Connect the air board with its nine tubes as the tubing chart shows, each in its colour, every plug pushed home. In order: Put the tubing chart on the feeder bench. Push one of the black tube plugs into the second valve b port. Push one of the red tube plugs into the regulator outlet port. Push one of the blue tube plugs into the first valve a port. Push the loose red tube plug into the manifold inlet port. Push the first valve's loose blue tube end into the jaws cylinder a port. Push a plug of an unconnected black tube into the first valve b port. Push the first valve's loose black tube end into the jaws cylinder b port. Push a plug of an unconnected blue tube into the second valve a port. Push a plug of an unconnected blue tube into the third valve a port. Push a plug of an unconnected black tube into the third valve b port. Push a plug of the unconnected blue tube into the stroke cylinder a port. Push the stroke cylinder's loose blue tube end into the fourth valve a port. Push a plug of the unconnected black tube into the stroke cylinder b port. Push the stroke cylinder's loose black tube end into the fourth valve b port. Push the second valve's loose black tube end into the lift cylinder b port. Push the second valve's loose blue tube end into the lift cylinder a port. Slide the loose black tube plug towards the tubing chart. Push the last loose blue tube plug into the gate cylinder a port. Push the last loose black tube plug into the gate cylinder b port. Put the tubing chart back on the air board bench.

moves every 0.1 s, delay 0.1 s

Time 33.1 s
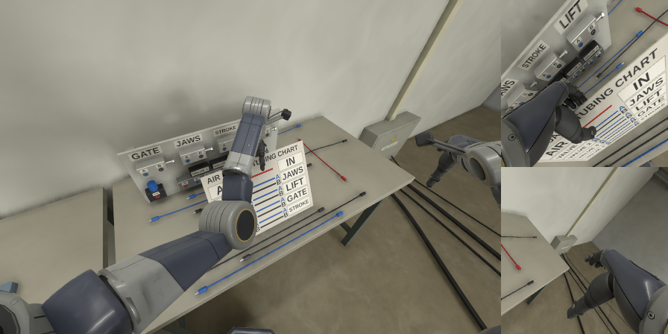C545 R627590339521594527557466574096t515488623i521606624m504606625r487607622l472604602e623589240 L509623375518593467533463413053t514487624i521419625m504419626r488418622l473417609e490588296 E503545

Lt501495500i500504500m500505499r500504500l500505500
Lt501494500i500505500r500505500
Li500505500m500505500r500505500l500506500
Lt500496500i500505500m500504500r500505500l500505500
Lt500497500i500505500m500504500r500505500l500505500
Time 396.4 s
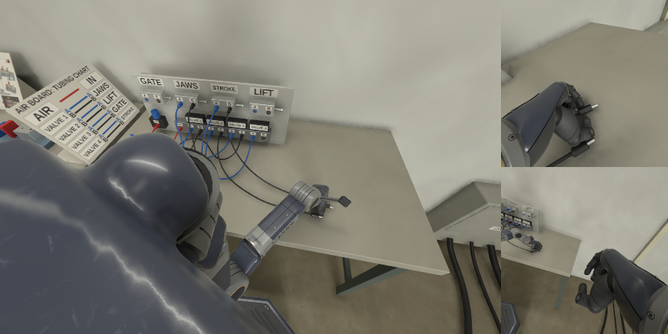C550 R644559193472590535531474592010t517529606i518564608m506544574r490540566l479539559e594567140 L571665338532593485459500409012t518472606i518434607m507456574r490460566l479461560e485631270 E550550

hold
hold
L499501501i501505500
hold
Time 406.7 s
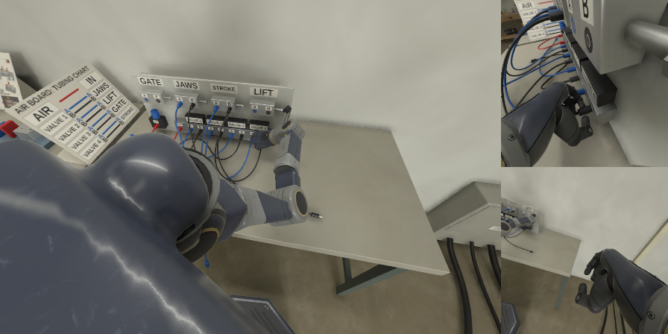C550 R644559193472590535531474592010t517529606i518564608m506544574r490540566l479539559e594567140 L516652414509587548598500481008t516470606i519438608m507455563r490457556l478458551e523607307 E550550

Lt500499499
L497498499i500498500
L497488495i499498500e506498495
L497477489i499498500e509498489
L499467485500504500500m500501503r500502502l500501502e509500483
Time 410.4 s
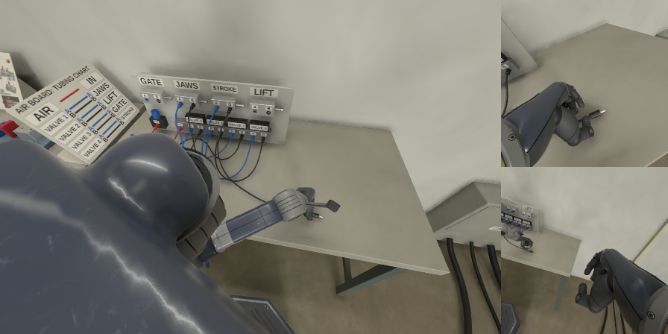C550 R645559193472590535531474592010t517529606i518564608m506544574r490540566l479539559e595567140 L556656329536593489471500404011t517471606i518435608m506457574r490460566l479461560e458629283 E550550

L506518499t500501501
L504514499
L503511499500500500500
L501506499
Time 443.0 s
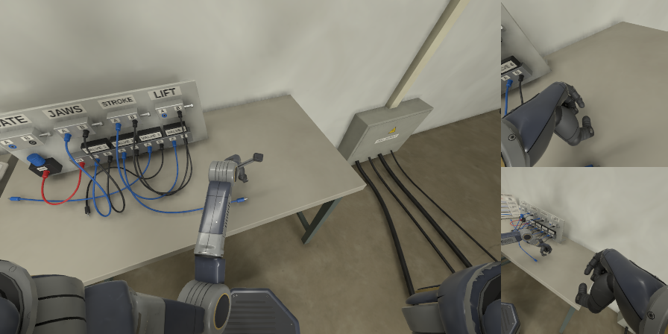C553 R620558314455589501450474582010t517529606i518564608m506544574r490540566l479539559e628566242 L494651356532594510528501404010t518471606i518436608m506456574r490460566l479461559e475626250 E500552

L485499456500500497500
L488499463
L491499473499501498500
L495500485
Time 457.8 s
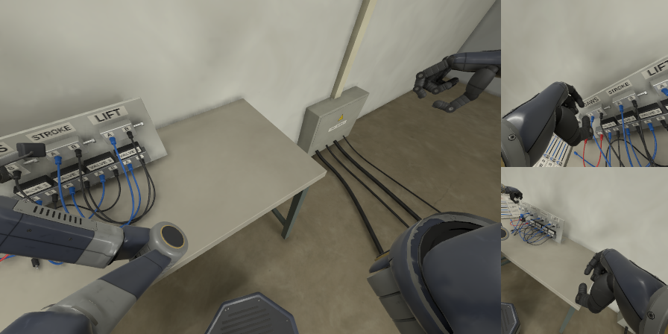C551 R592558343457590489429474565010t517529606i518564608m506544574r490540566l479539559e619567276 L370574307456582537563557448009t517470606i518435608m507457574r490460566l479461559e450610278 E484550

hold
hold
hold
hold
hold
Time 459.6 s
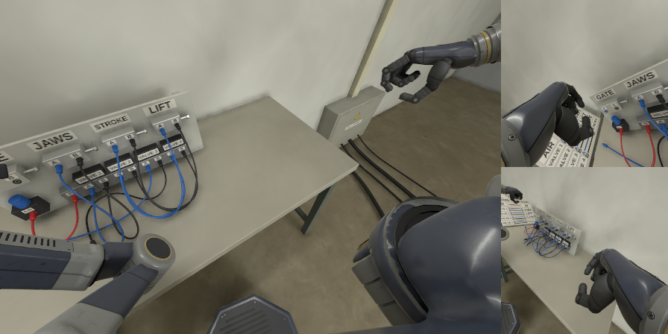C551 R583558349458589486424474560010t517529606i518564608m506544574r490540566l479539559e619567284 L364574297453582533567557453009t517470606i518435608m507457574r490460566l479461559e450610275 E480550

B494566530
B494567530
B494569531
B494570531
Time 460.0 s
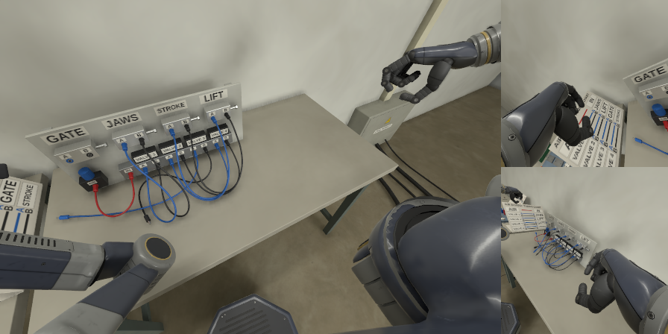C551 R583558349458590486424474560010t517529606i518564608m506544574r490540566l479539559e620567285 L365574297453582533567557453009t517470606i518435608m507457574r490460566l479461559e451610276 E480550

B494570531
B494569531
B494568531
B495566530
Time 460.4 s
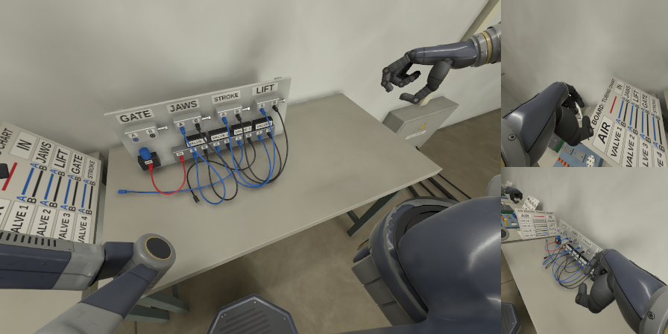C551 R583558349458590486424474560010t517529606i518564608m506544574r490540566l479539559e620567285 L365574297453582533567557453009t517470606i518435608m507457574r490460566l479461559e451610276 E480550

B495564529
B495560527
B495556525
B496552523
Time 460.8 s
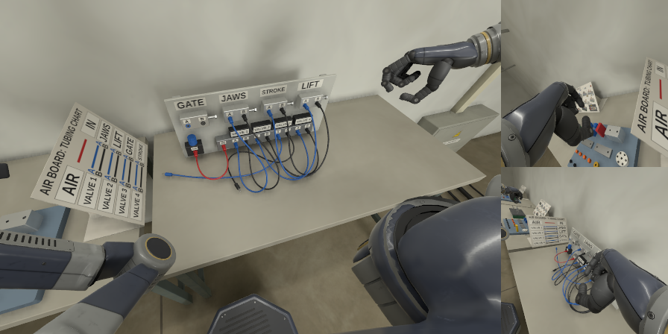C551 R583558349458590486424474560010t517529606i518564608m506544574r490540566l479539559e620567285 L365574297453582533567557453009t517470606i518435608m507457574r490460566l479461559e451610276 E480550

B496548521
B497543519
B497537517
B498530514
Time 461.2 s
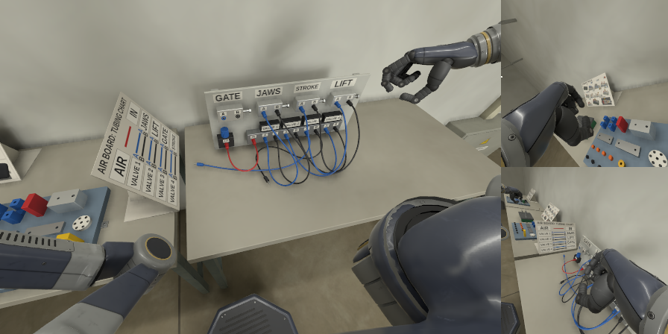C550 R583558350458590486424474560010t517529606i518564608m506544574r490540566l479539559e619567285 L365574297453582533567557453009t517470606i518435608m507457574r490460566l479461559e450610275 E480550

B498524511
B499518508
B499511505
B500505502
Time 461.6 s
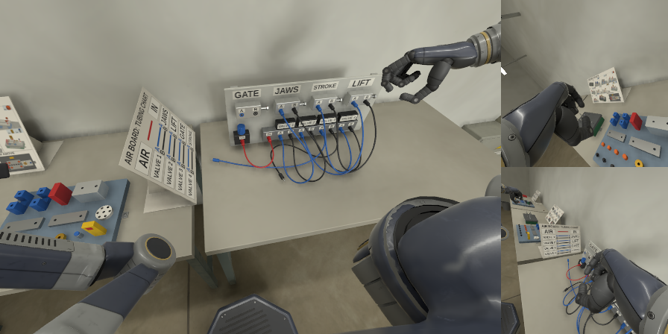C550 R583558350458590486424474560010t517529606i518564608m506544574r490540566l479539559e617567285 L365574297453582533567557453009t517470606i518435608m507457574r490460566l479461559e448610275 E480550

hold
hold
hold
hold
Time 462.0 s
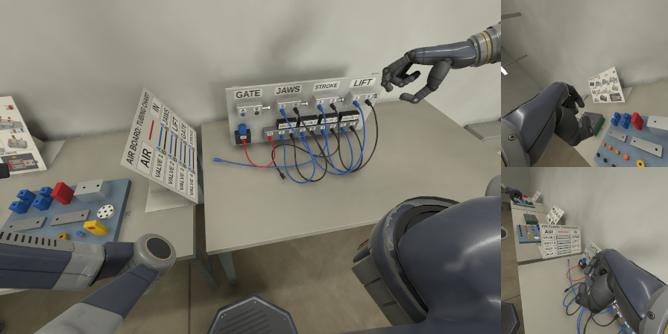C551 R583558350458590486424474560010t517529606i518564608m506544574r490540566l479539559e615567284 L365574297453582533567557452009t517470606i518435608m507457574r490460566l479461559e446610274 E480550

hold
R492510500503497498500
R486523503506493496500
R479534505508491494500
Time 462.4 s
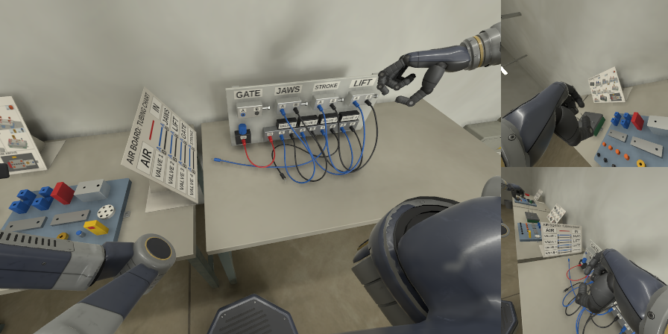C551 R581562350460591487422474557010t517529606i518564608m506544574r490540566l479539559e615569285 L365574297453582533567557453009t517470606i518435608m507457574r490460566l479461559e447610274 E480550

R474540505510489492500e494523501
R473542505511488492500e493523501
R474542504511488492500e491524502
R475543504511488492500e490523502
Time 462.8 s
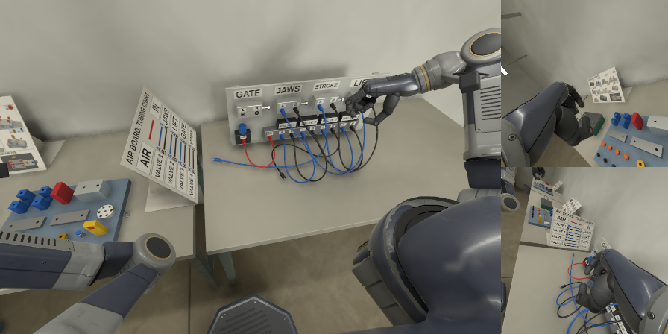C551 R572578353471596494412476541010t517529606i518564608m506544574r490540566l479539559e612578286 L365574297453582533567557452009t517470606i518435608m507457574r490460566l479461559e447609274 E480550

R475543504511488492500e489523501
R474543504511488492500e489522501
R473543505511488492500e489520501
R473543505511488492500
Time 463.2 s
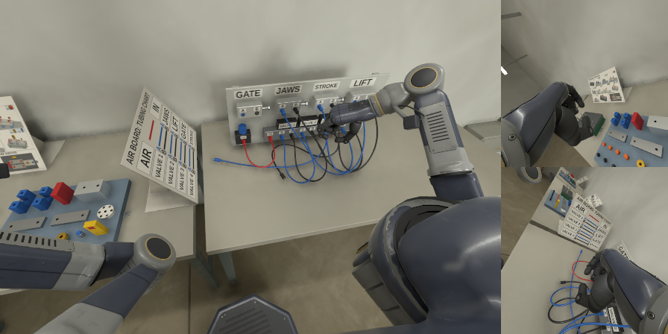C551 R560600357485599507403484517010t517529606i518564608m506544574r490540566l479539559e608589286 L365574297453582533567557453009t517470606i518435608m507457574r490460566l479461559e447610274 E480550

R474543506511488492500
R475543506511488492500
R477543505512488492500e488516500
R477544505512488492500e489514500
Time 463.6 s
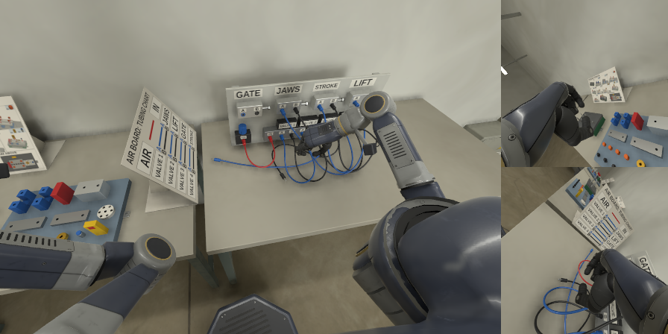C551 R549620360495597522400495496010t517529606i518564608m506544574r490540566l479539559e602598287 L365574297453582533567557453009t517470606i518435608m507457574r490460566l479461559e447610274 E480550

R476544506511488492500e487514502
R475542505511488492500e486514502
R476540503510489493500e487513501
R480533502509491494500
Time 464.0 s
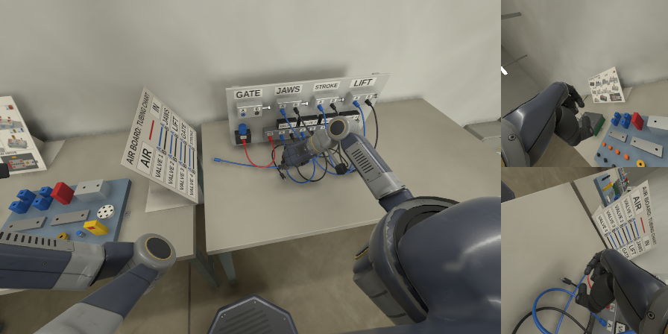C551 R540638364500593536402508480010t517529606i518564608m506544574r490540566l479539559e596604287 L365574297453582533567557453009t517470606i518435608m507457574r490460566l479461559e447610274 E480550

R486524502507493495500
R493512501
R498503499501499500500
hold
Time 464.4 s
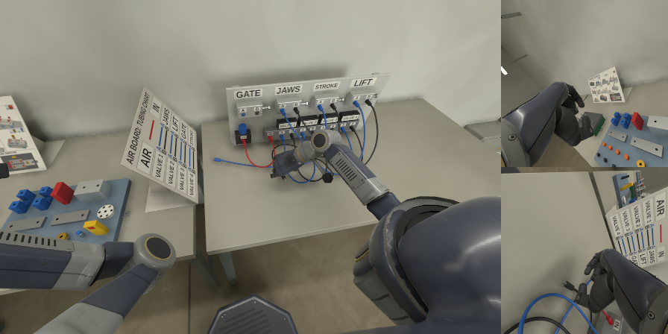C551 R534649365503589545406517471010t517529606i518564608m506544574r490540566l479539559e593608288 L365574297453582533567557453009t517470606i518435608m507457574r490460566l479461559e447610274 E480550

hold
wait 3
R501499500
hold
hold
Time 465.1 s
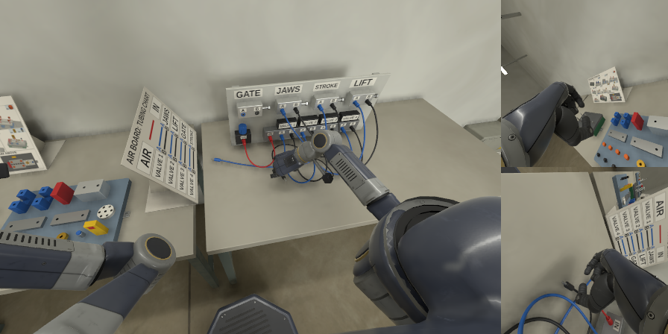C551 R534649365502589545406517471010t517529606i518564608m506544574r490540566l479539559e593608287 L365574297453582533567557453009t517470606i518435608m507457574r490460566l479461559e447610274 E480550

hold
R501508504500499500500
R503518509500497500500
R503522511500497500500
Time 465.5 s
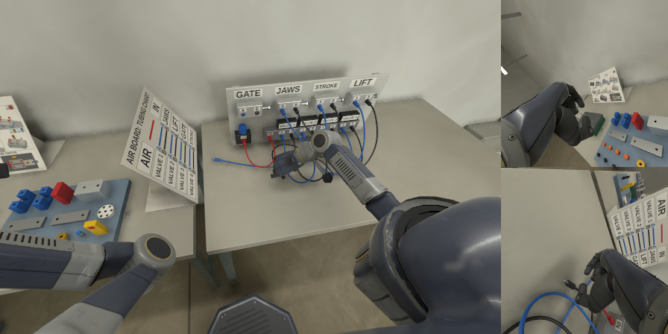C551 R534652367502589545406517470010t517529606i518564608m506544574r490540566l479539559e592608288 L365574297453582533567557453009t517470606i518435608m507457574r490460566l479461559e447610274 E480550

R503521510500497500500
R502516508
R501512505
R501510504
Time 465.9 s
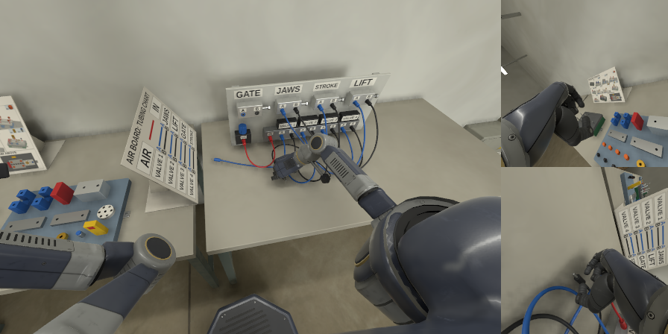C551 R535660371500590545407517466010t517529606i518564608m506544574r490540566l479539559e589608291 L365574297453582533567557453009t517470606i518435608m507457574r490460566l479461559e447610274 E480550

R500508503
R500504502
hold
hold
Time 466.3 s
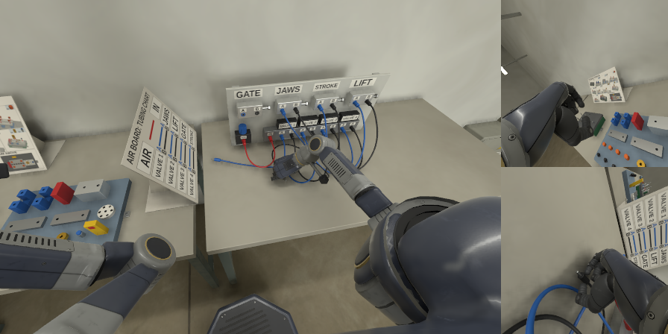C551 R536663373500589545407517466009t517529606i518564607m506544574r490540566l479539559e588609292 L365574297453582533567557453009t517470606i518435608m507457574r490460566l479461559e447610274 E480550

hold
Rt500505500i500496501
hold
Ri500496501
Rt500503500i500495500
Rt501502498i501496498r500500499
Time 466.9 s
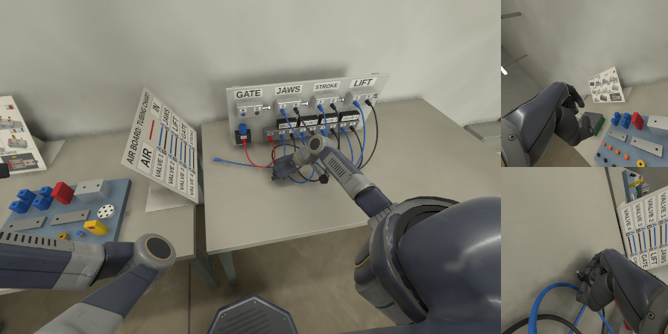C551 R536663373500589545407516466004t517533607i518561608m506544574r490540566l479539559e588609293 L365574297453582533567557453009t517470606i518435608m507457574r490460566l479461559e447610274 E480550

Rt502511493i503488493m500500498r500500497l500500498
Rt503520487i505481487m500500497
Rt503522487i504479487m500500497r500500497l501500497
Rm500500497r500500497
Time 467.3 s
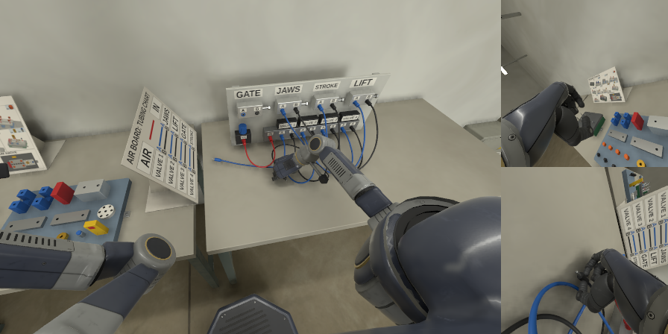C551 R536663374500589545407517466003t518534606i520559607m506544573r490540565l479539558e588609293 L365574297453582533567557453009t517470606i518435608m507457574r490460566l479461559e447610274 E480550

Rt502522486m500500497r500500497l501501497
Rt502523485i505479486m500500497r500500497
Rm500500497r500500497l500500498
Rm500500497r500500497l500500498
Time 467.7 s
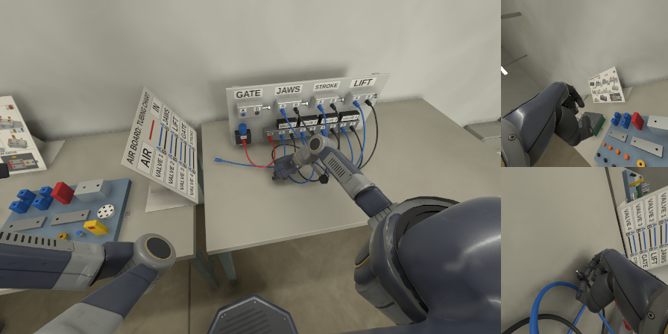C551 R536663373500589545407517466003t519534607i518558608m507544568r490540561l479540555e588609293 L365574297453582533567557453009t517470606i518435608m507457574r490460566l479461559e447610274 E480550

hold
R500500494500501500500m500500497r500501498l500501498
R501497486500503500500e506503489
R500496478498507501500e507506480
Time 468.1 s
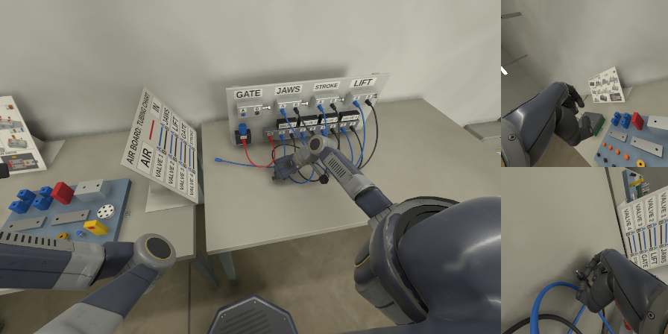C551 R536663373500589545407517466002t519534607i518558608m507544566r491540558l479540553e588609292 L365574297453582533567557453009t517470606i518435608m507457574r490460566l479461559e447610274 E480550

R499497473496512503500t501520488i504481488m500501498r499501499l500501499e503512473
R496498473496516504500t500515491i503485491m500501498r499501498e499515471
R493498477496517503500t500511494i502489494l500501499
R490499481497518503500t501514492i503487492r500501499l500501499
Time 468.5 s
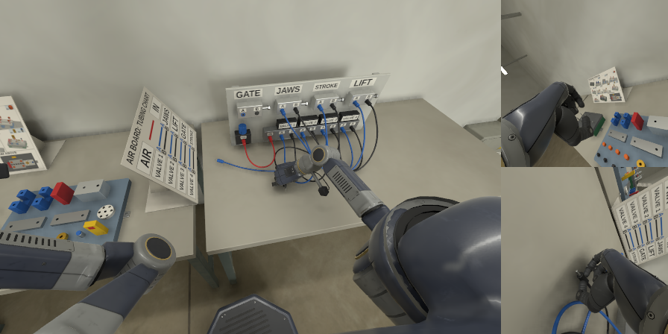C551 R535662362504591540402512483003t518534607i519558609m507545563r490541557l478541551e589614280 L365574297453582533567557453009t517470606i518435608m507457574r490460566l479461559e447610274 E480550

R486500483498518503500t502516491i503484490r500502499
R485500484498518502500t501514492i503486491
R485499486498518502500t501513493i503487492
R485499486498518502500
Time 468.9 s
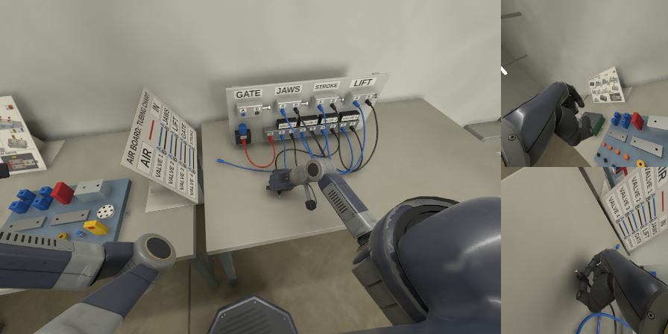C551 R530662354510593535401507510003t518534607i518558609m507545562r490543555l478542550e584621269 L365574297453582533567557453009t517470606i518435608m507457574r490460566l479461559e447610274 E480550

R485500486499517502500t501511494i502488493
R484500486499517502500t501512493i502487492
R483499486498518502500t501511494i502488493m500500501e472511480
R480500487499518502500l500500501e483506487
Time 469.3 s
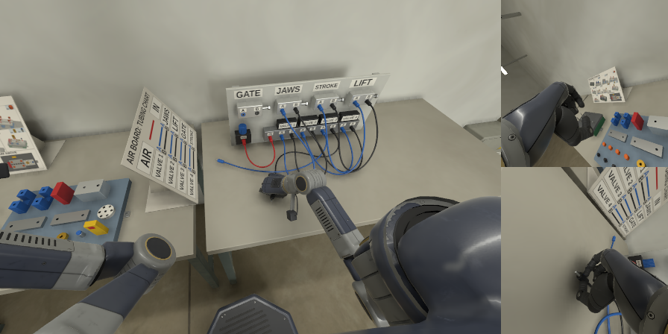C551 R523663349516594529407504536003t518534607i519558609m507545562r490543555l478542550e572627259 L365574297453582533567557453009t517470606i518435608m507457574r490460566l479461559e447610274 E480550

R477501489499518502500t501513493e492502495
R475502491499518502500t501511494e493502501
R474502492500518502500e490503503
R474502492500518502500e483504501
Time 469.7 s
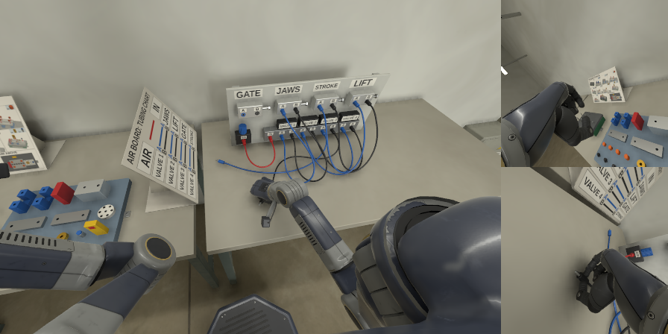C551 R513663344520596522421502561003t518534607i518558609m507545563r490543555l478542551e567629256 L365574297453582533567557453009t517470606i518435608m507457574r490460566l479461559e447610274 E480550

R474502492499518502500t502513493i503488492e474505498
R477502493499516502500e470505494
R482501494500513502500t502515493i502485491
R488501495500508501500t502516492i499484490
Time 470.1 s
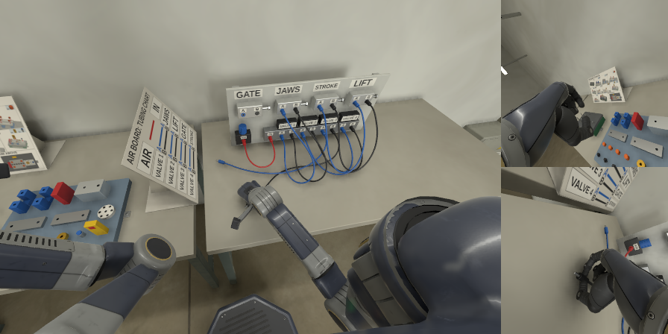C551 R503664341522596516437501578002t518534606i521558608m507545563r490543555l478542551e557631255 L365574297453582533567557453009t517470606i518435608m507457574r490460566l479461559e447610274 E480550

Rt502518490i499482488
Rt504520488i502480485
Rt506522486i504478483
hold
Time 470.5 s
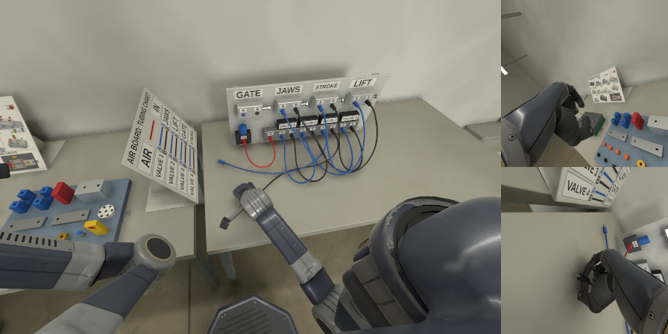C550 R499664340522597514445500584002t516535606i519558609m507545563r490543555l478542551e551632253 L365574297453582533567557453009t517470606i518435608m507457574r490460566l479461559e447610274 E480550

Rt503512494i502488493
Rt499500500i501500500
Rt500498500i500501500
Rt499496500i499503500
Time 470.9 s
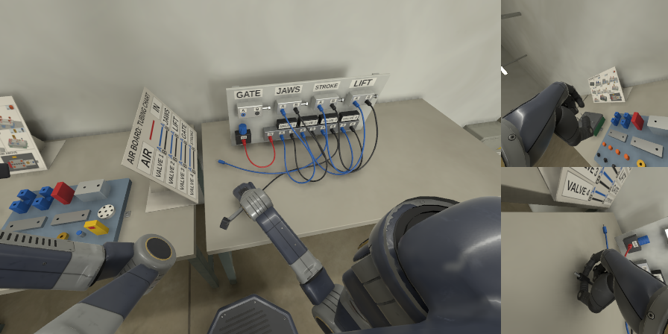C551 R499664340522597514445500584002t516535606i520558609m507545563r490543555l478542551e551632253 L365574297453582533567557453009t517470606i518435608m507457574r490460566l479461559e447610274 E480550

Rt500495502i499504500
Rt501495501i499506500m500499503r500499502l500499501
Rm500499507r500498506l501498504 L501499499
Rt501500499i498505499m500498507r500499504l500499503
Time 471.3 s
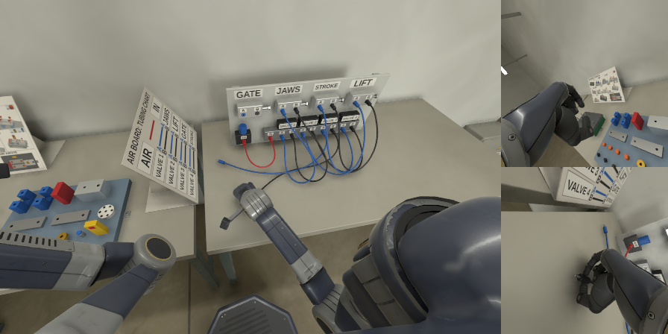C551 R499664340522597514445500584009t516530607i519562608m507545563r490543556l478542551e551632253 L365574297453582533567557453009t517470606i518435608m507457574r490460566l479461559e447610274 E480550

Rm500499507r500497504l501498505
Rt501501500m500500505r500499505l500500503
R501500499i500499500l500500503
Ri500498500l500500502
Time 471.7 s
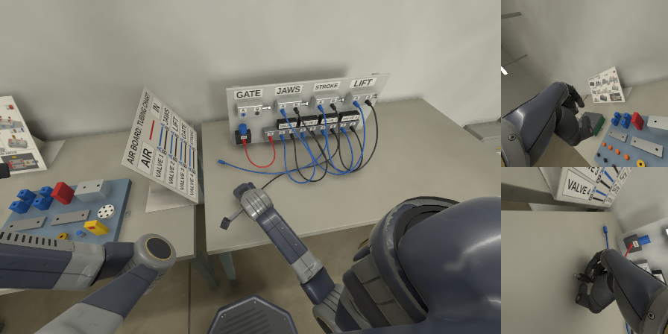C551 R499664340522597514445500584010t517529606i517567607m507543572r490540562l478540556e551632253 L365574297453582533567557453009t517470606i518435608m507457574r490460566l479461559e447610274 E480550

Rr500500502
Re500500501
Rl501500501e504500504
R500496498m500500501r500500501e507500507
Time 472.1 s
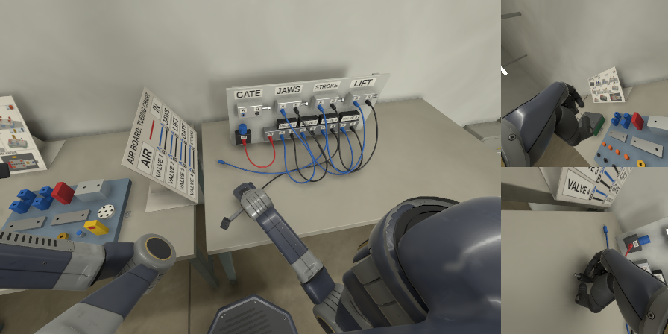C551 R499664340522597514445500584010t517529607i518565607m507543574r490540565l478540558e552632253 L365574297453582533567557453009t517470606i518435608m507457574r490460566l479461559e447610274 E480550

R499486496500501500500
R496477497500502501500l500499501
R492474503500505504500
R490477512499509507500
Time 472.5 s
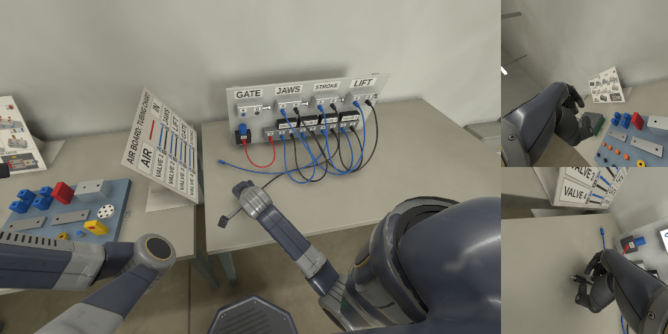C551 R498659339522597514446500584010t517529607i518565607m507543574r490540566l479540559e557631260 L365574297453582533567557453009t517470606i518435608m507457574r490460566l479461559e447610274 E480550

R489487521499512509500
R489496526499514510500
R489499527499514510500
R489499527499514511500
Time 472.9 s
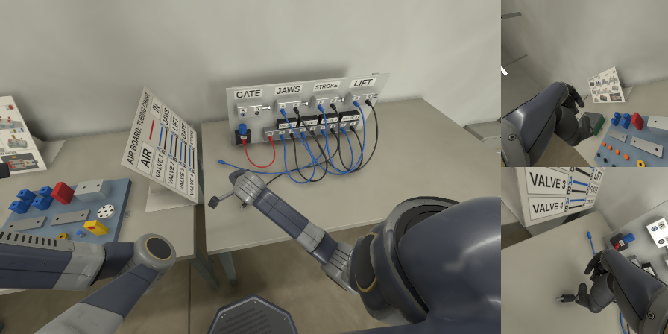C551 R493653348511599509462495593010t517529607i518565607m507543574r490540566l478539560e560628278 L365574297453582533567557453009t517470606i518435608m507457574r490460566l479461559e447610274 E480550

R490499526500514511500
R490499526500514511500
R491499527499514510500e493491522
R491499526499514510500e492490521
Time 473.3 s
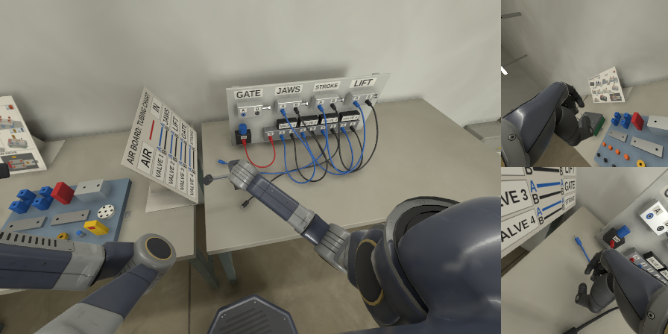C551 R487652360497600507484492599010t517529607i518565607m507543574r490540566l478539560e557624288 L365574297453582533567557453009t517470606i518435608m507457574r490460566l479461559e447610274 E480550

R490499526500514511500
R490499525500514511500
R490499525499514510500
R490499525499514510500
